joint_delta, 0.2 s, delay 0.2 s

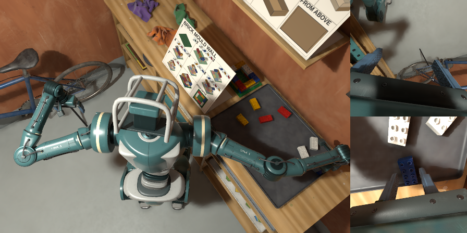R joints 76 122 -85 50 100 -89 69, -21 -796 41, 0 -1 -100, 63 -78 1, 46. L joints 90 115 -62 135 110 -109 23, 200 423 118, 0 0 -100, 0 100 0, 110. Torso joints 257. Base. Camera -377 -117 1320, 42 2 -91, 4 -100 0

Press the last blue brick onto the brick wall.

R522498468504500518502500
